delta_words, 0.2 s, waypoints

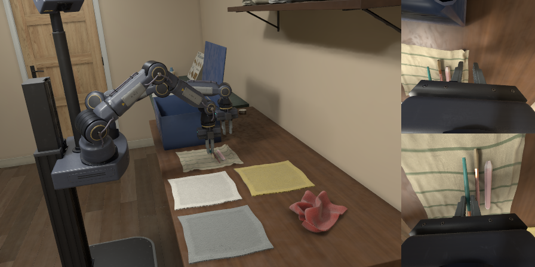R -6 666 1621, 0 100 0, 98 0 18, 10. L 91 625 1765, 1 100 0, 98 -1 20, 23. Base. Camera 711, -3 33 94, 100 8 0

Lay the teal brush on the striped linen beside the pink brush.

R right 2 down 22 away 5 ccw 2 close 3 L right 0
